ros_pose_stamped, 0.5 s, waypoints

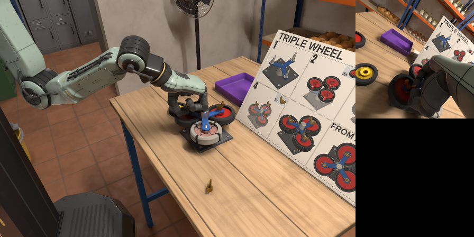R 586 -148 921, 7 1 -100, 99 15 7, 0, tips 22 42 129, 25 64 131, 8 52 90, -14 48 80. Camera 476 -818 1377, 8 82 -57, 98 -16 -9
pose: {position: {x: 0.5859, y: -0.1478, z: 0.9206}, orientation: {x: 0.653, y: 0.757, z: 0.028, w: 0.023}}
gripper: {position: 0.0000}
thumb: {thumb_x: 0.0220, thumb_y: 0.0424, thumb_z: 0.1290}
index: {index_x: 0.0249, index_y: 0.0638, index_z: 0.1313}
middle: {middle_x: 0.0083, middle_y: 0.0522, middle_z: 0.0896}
ring: {ring_x: -0.0138, ring_y: 0.0484, ring_z: 0.0795}

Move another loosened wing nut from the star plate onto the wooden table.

pose: {position: {x: 0.5853, y: -0.1497, z: 0.9363}, orientation: {x: 0.659, y: 0.751, z: 0.028, w: 0.024}}
thumb: {thumb_x: 0.0229, thumb_y: 0.0475, thumb_z: 0.1262}
index: {index_x: 0.0258, index_y: 0.0580, index_z: 0.1274}
middle: {middle_x: 0.0083, middle_y: 0.0512, middle_z: 0.0856}
ring: {ring_x: -0.0138, ring_y: 0.0484, ring_z: 0.0755}
